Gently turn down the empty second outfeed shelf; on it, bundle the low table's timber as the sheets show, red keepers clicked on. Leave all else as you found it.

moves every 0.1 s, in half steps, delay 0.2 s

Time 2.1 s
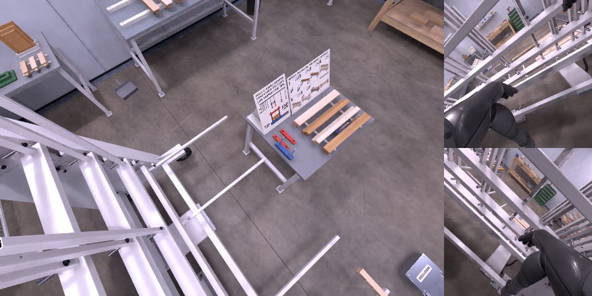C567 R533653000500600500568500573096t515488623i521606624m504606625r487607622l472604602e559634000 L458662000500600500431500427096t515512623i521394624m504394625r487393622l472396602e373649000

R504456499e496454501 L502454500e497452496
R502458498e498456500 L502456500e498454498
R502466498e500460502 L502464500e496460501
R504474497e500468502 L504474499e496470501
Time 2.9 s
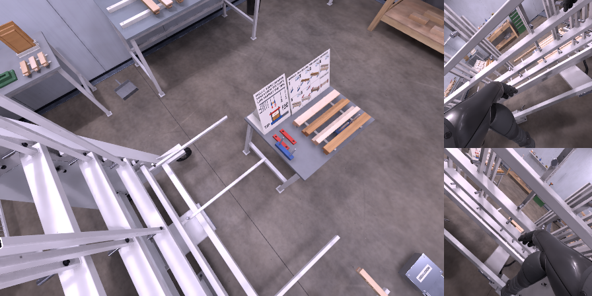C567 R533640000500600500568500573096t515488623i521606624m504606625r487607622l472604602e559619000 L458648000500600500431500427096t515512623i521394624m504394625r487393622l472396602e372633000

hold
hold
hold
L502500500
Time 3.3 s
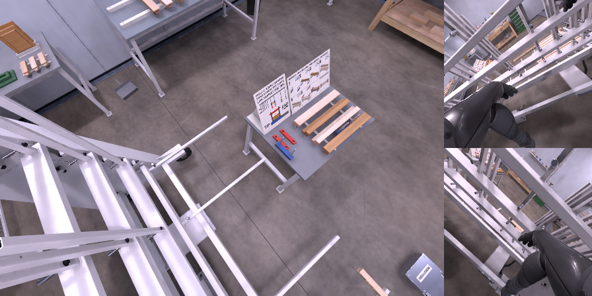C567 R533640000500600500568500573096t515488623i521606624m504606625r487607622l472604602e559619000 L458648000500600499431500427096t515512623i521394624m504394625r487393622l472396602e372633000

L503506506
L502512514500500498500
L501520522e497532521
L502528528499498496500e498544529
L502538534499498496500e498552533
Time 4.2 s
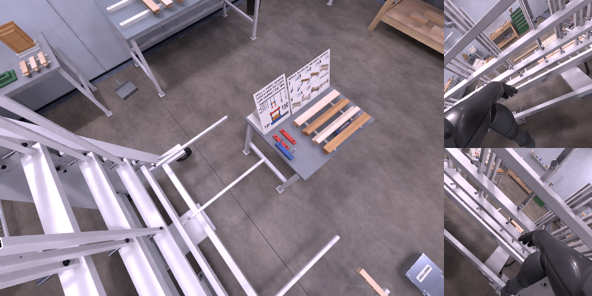C567 R533640000500600500568500573096t515488623i521606624m504606625r487607622l472604602e559619000 L459657000504600499432502427096t515512623i521394624m504394625r487393622l472396602e372643000

L518586544497498492500
L521594540497498492500
L529602535497498492500
L534606528497498492500
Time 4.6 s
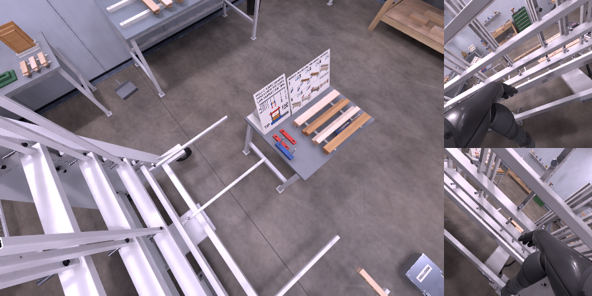C567 R533640000500600500568500573096t515488623i521606624m504606625r487607622l472604602e559619000 L461672000508600496433503426096t515512623i521394624m504394625r487393622l472396602e373659000

L539610521497498492500e538628513
L544614512499496492500e543634502
L551618503499498492500e552636493
L554616497501498494500e552628481
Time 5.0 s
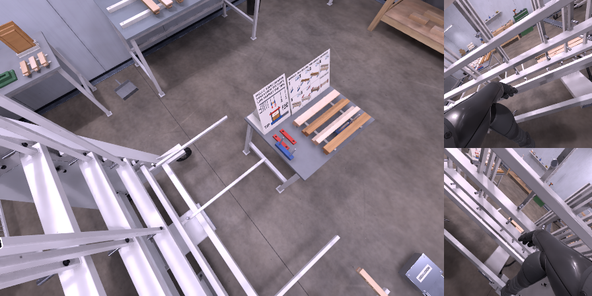C567 R533640000500600500568500573096t515488623i521606624m504606625r487607622l472604602e559619000 L467693000514599494434504425096t515512623i521394624m504394625r487393622l472396602e379682000

L557610489503500494500e557624470
L560604478503498496500e560616462
L564598467503498496500e562610453
L566590461503498494500e563602445
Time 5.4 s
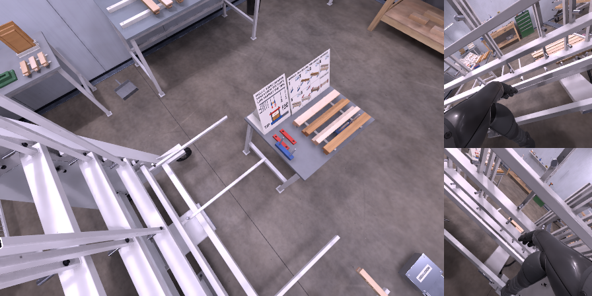C567 R533640000500600500568500573096t515488623i521606624m504606625r487607622l472604602e559619000 L478716000519598494436507424096t515512623i521394624m504394625r487393622l472396602e389708000

L567580455503500494500e565592439
L564568453503498496500e566582437
R499498496 L564560449506498497500e566572435
L558550452510500499500e564564431
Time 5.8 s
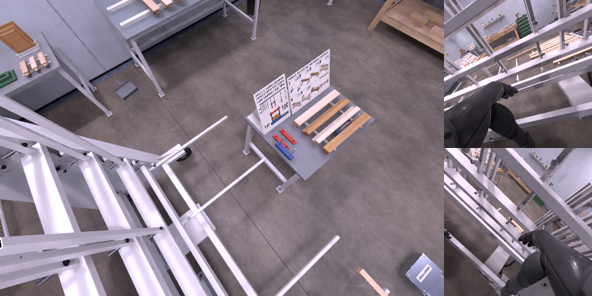C567 R533640000500600500568500573096t515488623i521606624m504606625r487607622l472604602e559619000 L490735000523597495437511423096t515512623i521394624m504394625r487393622l472396602e402728000

L555542457512502500500e562556431
L548534464514502502500e558544436
L542528468517502506500e553536441
L537520471519502508500e547528445
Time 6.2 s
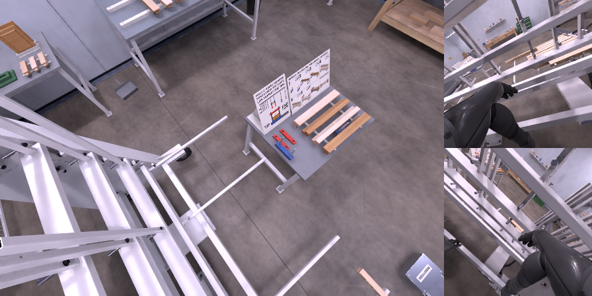C567 R533640000500600500568500573096t515488623i521606624m504606625r487607622l472604602e559619000 L502746000524597500437516424096t515512623i521394624m504394625r487393622l472396602e414741000

L531514474517502508500e542522450
L525510477515502506500e535516457
L522506481513502504500e530512464
L516504486509502505500e523508473
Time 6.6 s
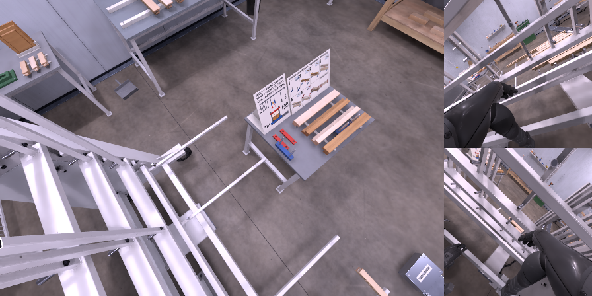C567 R533640000500600500568500573096t515488623i521606624m504606625r487607622l472604602e558619000 L509751000520597511435522427096t515512623i521394624m504394625r487393622l472396602e424747000

L511500491506502503500e516504484
Le507502491
hold
hold
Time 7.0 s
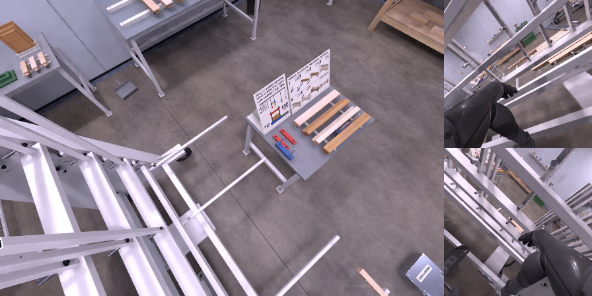C567 R533640000500600500568500573096t515488623i521606624m504606625r487607622l472604602e559619000 L512752000517597518433525430096t515512623i521394624m504394625r487393622l472396602e429749000

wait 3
L501496496
hold
hold
L500496498
